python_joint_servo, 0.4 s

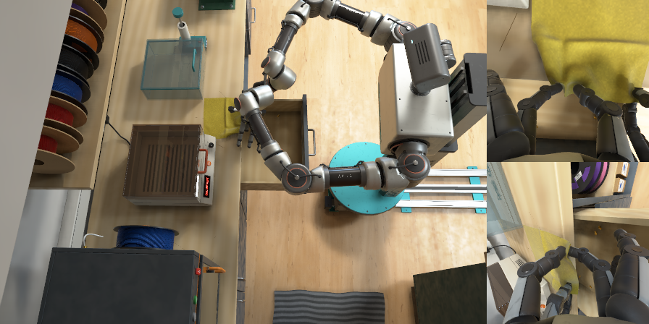R joints 95 29 -97 100 -127 71 76, 657 -94 893, 67 4 -74, -74 -4 -67, 0, tips 0 -11 144, 23 77 145, 0 4 144, -23 84 143. L joints 86 13 -79 74 -114 89 -28, 658 23 899, 34 2 -94, 7 -100 0, 16, tips 0 17 145, 23 -102 130, 0 -16 146, -23 -103 129. Torso joints 594. Base. Camera 502 708 2313, 9 -34 -94, -99 -9 -7
right.servo_j([1.653, 0.511, -1.689, 1.749, -2.223, 1.239, 1.330])
right.gripper.move(0.000)
right.move_thumb(0.000, -0.011, 0.144)
right.move_index(0.023, 0.077, 0.145)
right.move_middle(0.000, 0.004, 0.144)
right.move_ring(-0.023, 0.084, 0.143)
left.servo_j([1.506, 0.234, -1.387, 1.291, -1.989, 1.557, -0.484])
left.gripper.move(0.016)
left.move_thumb(0.000, 0.017, 0.145)
left.move_index(0.023, -0.102, 0.130)
left.move_middle(0.000, -0.016, 0.146)
left.move_ring(-0.023, -0.103, 0.129)
torso.move(0.594)
base.move(0.000, 0.000, 0.000)

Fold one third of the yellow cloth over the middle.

right.servo_j([1.654, 0.513, -1.689, 1.751, -2.223, 1.239, 1.330])
right.move_thumb(0.000, 0.018, 0.126)
right.move_index(0.023, 0.078, 0.145)
right.move_middle(0.000, -0.033, 0.115)
right.move_ring(-0.023, 0.089, 0.140)
left.servo_j([1.533, 0.202, -1.398, 1.297, -2.026, 1.624, -0.288])
left.gripper.move(0.027)
left.move_thumb(0.000, 0.025, 0.145)
left.move_index(0.023, -0.102, 0.129)
left.move_middle(0.000, -0.023, 0.146)
